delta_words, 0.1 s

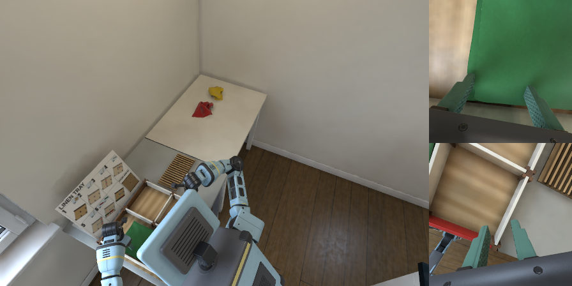R -109 1209 609, -19 98 9, -22 -13 97, 32. L -435 1358 390, 9 99 -4, 90 -10 -41, 75. Base. Camera 2191, 3 77 64, 100 -4 0

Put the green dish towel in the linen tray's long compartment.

R right 0 L left 2 near 3 tipaway 0 open 1
